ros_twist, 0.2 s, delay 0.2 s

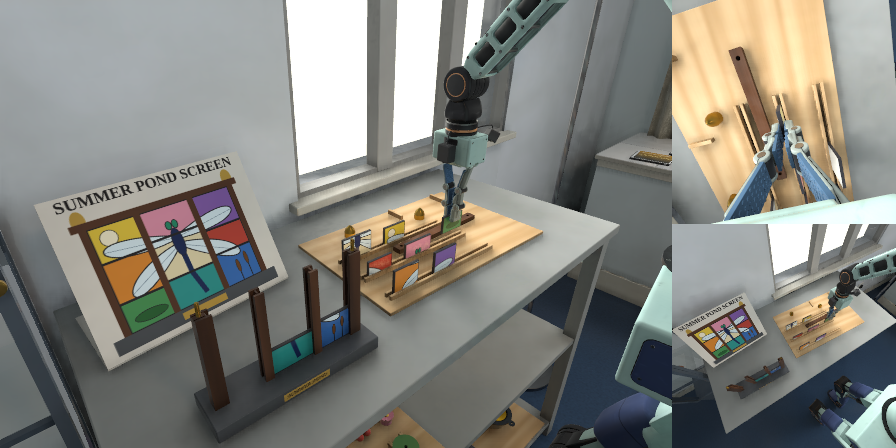R 497 -214 84, 0 0 -100, -98 18 0, 5. Base. Camera 83 585 504, 62 -63 -46, -72 -69 -3

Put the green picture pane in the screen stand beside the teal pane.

twist: {linear: {x: -0.005, y: 0.220, z: 0.139}, angular: {x: 0.00, y: 0.00, z: 0.00}}
gripper: {position: 0.000}
cmd_vel: {linear: {x: 0.000, y: 0.000}, angular: {z: 0.00}}
